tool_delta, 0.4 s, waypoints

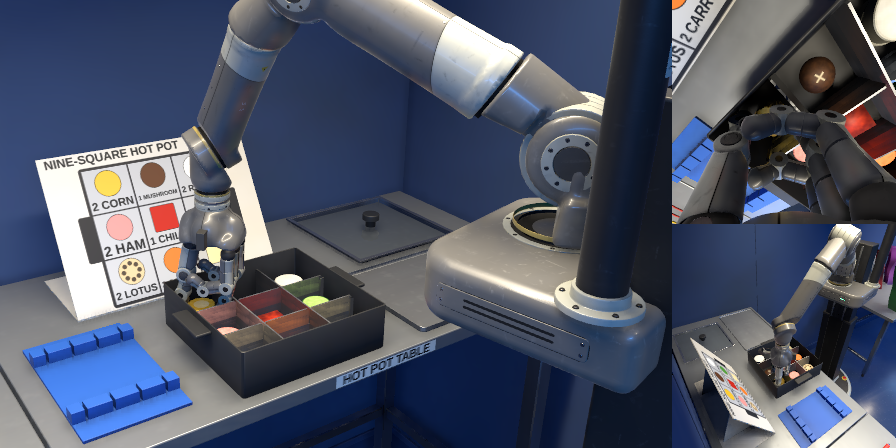R -200 663 1242, -3 100 1, 99 3 -16, 50, tips 0 -58 188, 30 -25 119, 0 15 189, -30 -25 119. Base. Camera 725, 1 38 92, 100 -3 0

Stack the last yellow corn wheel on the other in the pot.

R500501500500500500507t500493498i500500500m500501500r500500500 B500500500
